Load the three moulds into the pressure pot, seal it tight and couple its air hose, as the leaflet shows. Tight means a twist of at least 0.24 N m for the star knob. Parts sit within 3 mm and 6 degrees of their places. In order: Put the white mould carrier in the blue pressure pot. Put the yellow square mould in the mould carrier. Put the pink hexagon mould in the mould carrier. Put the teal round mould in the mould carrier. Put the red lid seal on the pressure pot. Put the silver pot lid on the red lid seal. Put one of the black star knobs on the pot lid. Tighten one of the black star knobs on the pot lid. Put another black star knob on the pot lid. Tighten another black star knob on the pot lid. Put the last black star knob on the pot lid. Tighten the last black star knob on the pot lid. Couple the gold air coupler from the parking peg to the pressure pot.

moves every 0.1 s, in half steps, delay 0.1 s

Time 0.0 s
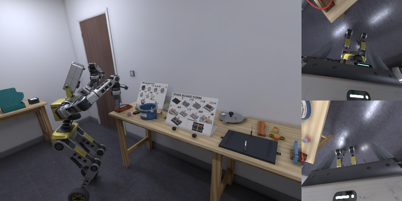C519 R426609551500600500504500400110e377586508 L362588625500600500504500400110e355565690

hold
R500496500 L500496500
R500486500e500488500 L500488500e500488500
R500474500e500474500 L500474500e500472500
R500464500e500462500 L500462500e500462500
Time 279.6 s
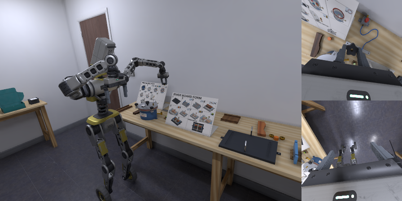C519 R445568462500600500435500424110e380545464 L529601662511597521589500454033e456538676

B488500500
hold
hold
B499500500
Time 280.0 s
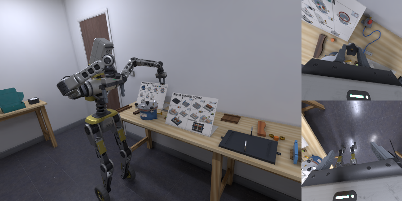C519 R443569463500600500435500424110e378545466 L527601664511597521589500454033e454538678

B497500500
B496500500
B495500500
B494500500
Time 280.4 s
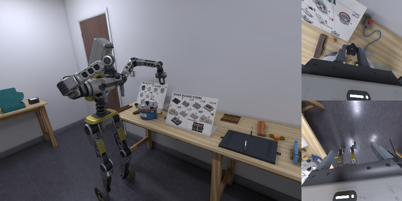C519 R442569464500600500435500424110e377545467 L526601665511597521589500454033e453538679

B494500500
B493500500
B492500500
B492500500
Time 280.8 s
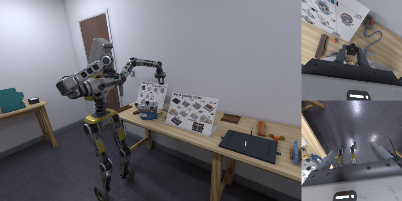C519 R439569466500600500435500424110e375545469 L523601667511597521589500454033e450538681

B492500500
B491500500
B490500500
B490500500
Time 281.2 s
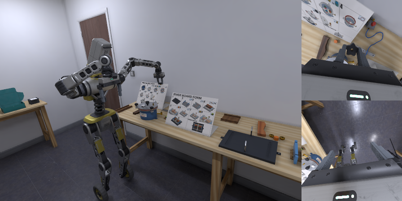C519 R436569469500600500435500424110e372545471 L520601670511597521589500454033e447538683

B490500500
B489500500
B489500499
B489500499
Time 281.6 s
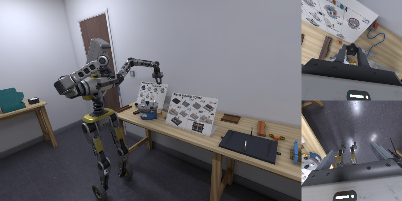C519 R433569472500600500435500424110e368545474 L517601673511597521589500454033e444538686

B490500500
B490500500
B490500500
B490500500
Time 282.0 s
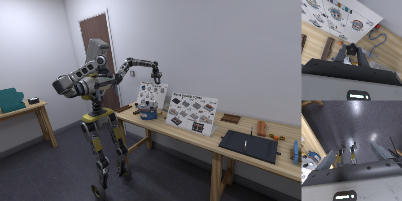C519 R429569475500600500435500424110e365545477 L513601675511597521589500454033e440538689

B490500500
B490500500
B491500500
B492500500
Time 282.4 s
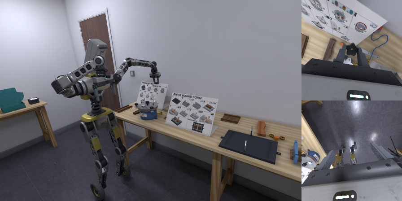C519 R426568478500600500435500424110e361545480 L510601678511597521589500454033e437538692

B493500500
B493500500
B494500500
B495500500
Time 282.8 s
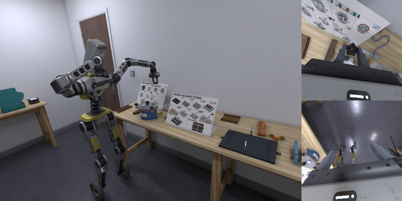C519 R424569480500600500435500424110e359545482 L508601680511597521589500454033e435538694

B495500500
B496500500
B497500500
hold
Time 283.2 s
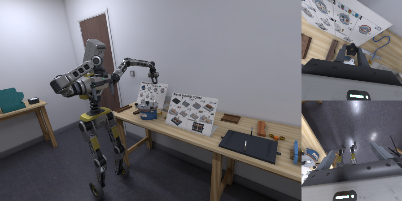C519 R422568481500600500435500424110e358545483 L506601681511597521589500454033e434538695

hold
hold
hold
hold
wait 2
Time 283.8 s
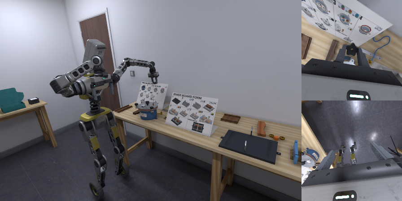C519 R422569481500600500435500424110e358545483 L506601681511597521589500454033e434538695

hold
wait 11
L496508489
L492516474
L487524457
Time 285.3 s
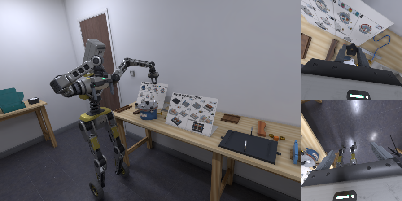C519 R422569481500600500435500424110e358545483 L506603679511597521589500454033e434538695

L483532445
L482536439
L481536437
L483538441
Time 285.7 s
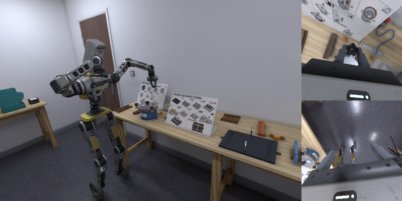C519 R422569481500600500435500424110e358545483 L502610668511597522589500454033e437539694

L486540443
L491546448
L499548453
L504548459
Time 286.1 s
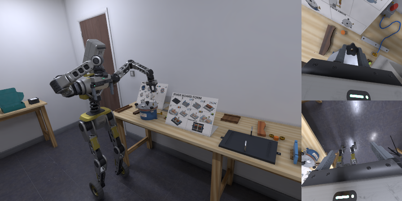C519 R422569481500600500435500424110e358545483 L500620654511597522589500454033e446546692

L508544466500498500500
L508534473
L504524482
L502512492
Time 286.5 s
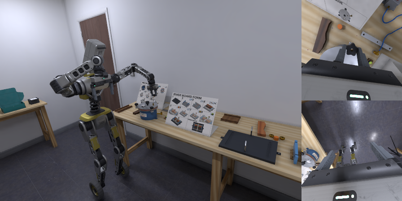C519 R422569481500600500435500424110e358545483 L501628648511597522589500455033e452555690

L501504497
hold
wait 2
L500506500
L500512500
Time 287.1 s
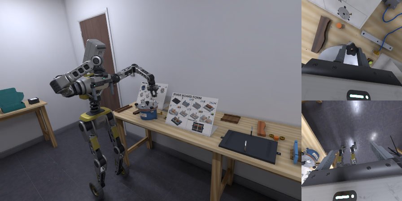C519 R422569481500600500435500424110e358545483 L501629648511597522589500455033e452556690

L499520498
L498524497
L497524499
L498522501
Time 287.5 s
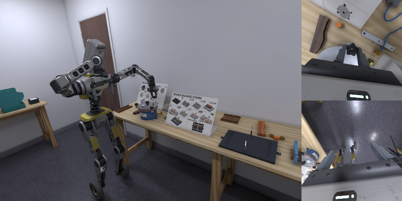C519 R422569481500600500435500424110e358545483 L501633647511597522589500455033e453558690

L500518500
L502512499
L500508500
L499506498
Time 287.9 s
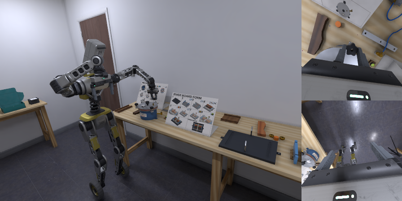C519 R422569481500600500435500424110e358545483 L501637647511597522589500455033e454559690

L499506498
L500506500
L500506500
L500506500
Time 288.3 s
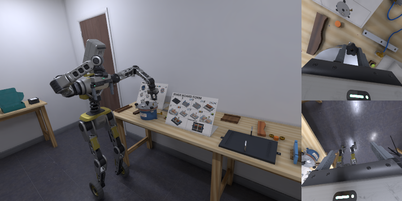C519 R422569481500600500435500424110e358545483 L501638647511597522589500455033e454560689

hold
hold
hold
hold
L500504500
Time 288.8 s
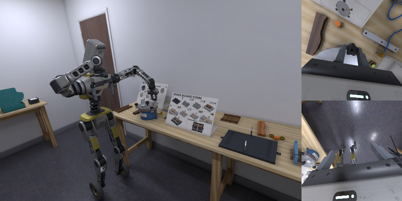C519 R422569481500600500435500424110e358545483 L501639647511597522589500455033e454560689

L500508500
L500508500
L500504500
hold
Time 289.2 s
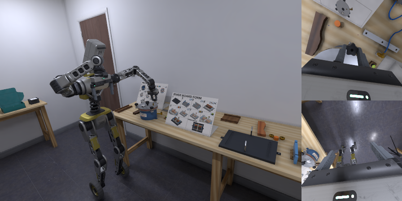C519 R422569481500600500435500424110e358545483 L501640647511597522589500455033e455561689

hold
L499500498500500500519
hold
hold
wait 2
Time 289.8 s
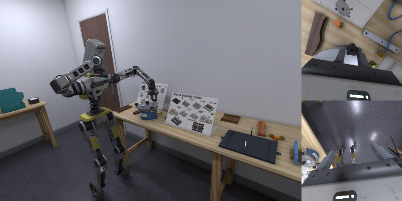C519 R422569481500600500435500424110e358545483 L501640648511597522589500455033e455561689

hold
hold
hold
hold
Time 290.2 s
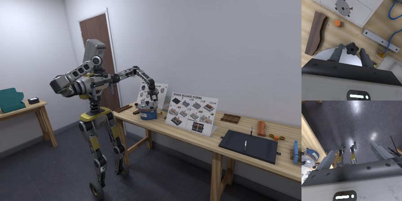C519 R422569481500600500435500424110e358545483 L501640647511597522589500455052e455561689

hold
L501498502498498501500
L500498500487488505500
L500500500475476509500
L500498500471454509500
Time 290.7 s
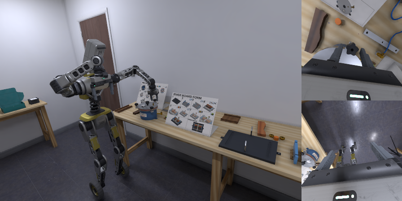C519 R422569481500600500435500424110e358545483 L501640647506599513593500463052e453558690

L500498500472434507500
L500498500480420502500
L500498500493412499500
L500498500500408500500
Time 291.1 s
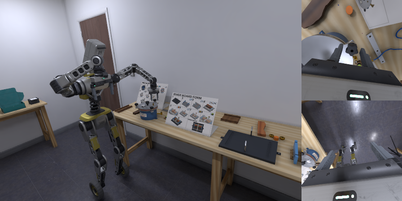C519 R422569481500600500435500424110e358545483 L501640647500600500598500520052e451554690

L500500500500408500500
L500502500500408500500
L500500500500408500500
L499500498500406500500
